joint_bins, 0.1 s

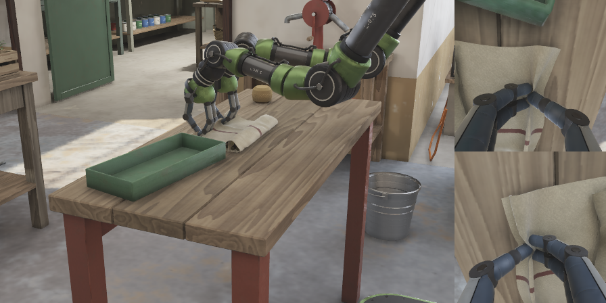R joints -16 26 74 -11 -62 -162, 678 -71 21, 0 0 -100, -100 0 0, 0, tips 0 -6 141, 12 7 144, -12 7 144. L joints -15 26 75 -11 -62 -163, 679 78 23, 1 0 -100, 100 0 1, 0, tips 0 5 142, 12 -7 145, -12 -7 144. Torso joints 599. Base. Camera -87 1468 511, 41 -85 -33, -90 -44 -1

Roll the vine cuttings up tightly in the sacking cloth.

127 123 140 127 125 128 0 128 128 128 128 128 128 128 128 128 127 124 140 126 125 128 0 128 128 128 128 128 128 128 128 128 128 128 128 128
